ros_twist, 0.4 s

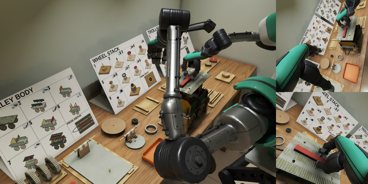R 450 32 233, 1 2 -100, 97 23 1, 10, tips 15 32 125, 24 56 126, 7 57 125, -10 43 56, -21 41 52. L 321 311 413, 0 0 -100, -87 50 0, 96, tips 15 12 123, 21 -106 124, 4 -106 125, -13 -107 122, -28 -104 102. Base. Camera -204 829 812, 66 -51 -55, -61 -79 1

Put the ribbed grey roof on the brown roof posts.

right_twist: {linear: {x: 0.002, y: 0.002, z: -0.018}, angular: {x: 0.03, y: -0.01, z: -0.02}}
right_gripper: {position: 0.000}
right_thumb: {thumb_x: 0.000, thumb_y: 0.000, thumb_z: 0.000}
right_index: {index_x: 0.000, index_y: 0.000, index_z: 0.000}
right_middle: {middle_x: 0.000, middle_y: 0.000, middle_z: 0.000}
right_ring: {ring_x: 0.000, ring_y: 0.000, ring_z: 0.000}
right_little: {little_x: 0.000, little_y: 0.000, little_z: 0.000}
left_twist: {linear: {x: 0.000, y: 0.000, z: 0.000}, angular: {x: 0.00, y: 0.00, z: 0.00}}
left_gripper: {position: 0.096}
left_thumb: {thumb_x: 0.000, thumb_y: 0.000, thumb_z: 0.000}
left_index: {index_x: 0.000, index_y: 0.000, index_z: 0.000}
left_middle: {middle_x: 0.000, middle_y: 0.000, middle_z: 0.000}
left_ring: {ring_x: 0.000, ring_y: 0.000, ring_z: 0.000}
left_little: {little_x: 0.000, little_y: 0.000, little_z: 0.000}
cmd_vel: {linear: {x: 0.000, y: 0.000}, angular: {z: 0.000}}
